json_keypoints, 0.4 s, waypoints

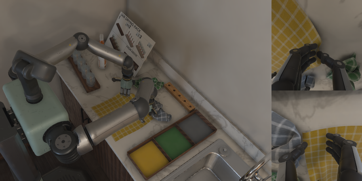R 636 -102 941, -2 0 -100, -100 0 2, 52, tips 0 -35 145, 23 34 147, 0 34 147, -23 34 147. L 633 117 950, 0 0 -100, 71 71 0, 0, tips 0 8 143, 23 -7 146, 0 -10 146, -23 -8 145. Base. Camera -61 -775 2320, 42 49 -76, 81 -59 8
{"right": {"points": [639.0, -101.4, 1060.5, 672.2, -101.7, 939.7, 600.3, -101.4, 941.3], "thumb": [0.0, -35.5, 145.3], "index": [23.0, 34.0, 146.5], "middle": [0.0, 34.2, 146.5], "ring": [-23.0, 33.9, 146.6]}, "left": {"points": [633.5, 117.0, 1069.9, 640.1, 124.6, 949.9, 625.7, 110.2, 949.9], "thumb": [0.0, 8.3, 143.0], "index": [23.0, -6.7, 145.7], "middle": [0.0, -9.6, 146.0], "ring": [-23.0, -7.7, 145.5]}, "base": [0.0, 0.0, 0.000]}

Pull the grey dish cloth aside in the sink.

{"right": {"points": [643.6, -110.0, 1042.6, 677.1, -110.3, 921.8, 604.6, -110.1, 923.5], "thumb": [0.0, -36.3, 145.1], "index": [23.0, 34.1, 146.5], "middle": [0.0, 34.3, 146.5], "ring": [-23.0, 34.1, 146.4]}, "left": {"points": [633.3, 116.9, 1069.9, 640.3, 124.8, 949.9, 625.3, 109.8, 949.9], "thumb": [0.0, 6.4, 142.2], "index": [23.0, -6.5, 145.7], "middle": [0.0, -6.6, 145.0], "ring": [-23.0, -7.5, 145.5]}, "base": [0.0, 0.1, 0.000]}
